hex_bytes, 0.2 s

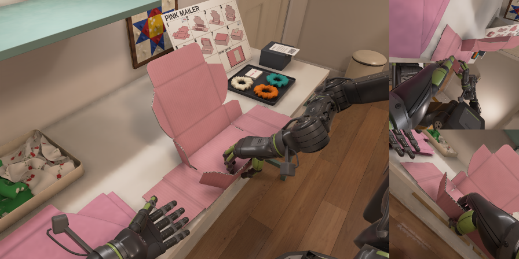R 126 577 511, -15 99 7, -89 -16 42, 21, tips 17 36 121, 21 68 124, 4 76 124, -12 76 122, -28 78 110. L -30 452 332, 76 -41 50, -8 -83 -54, 28, tips 55 -104 75, 27 -141 100, 5 -153 102, -18 -145 97, -40 -123 85. Base. Camera 596, 0 64 77, 100 0 0

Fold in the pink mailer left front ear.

8127BE79F74D7F682FF147FB82F7F18007CB7F98007C67FA8007C38017FF7C680087781476180697C70BB31800800800800800800800800800800800800800800800800800800
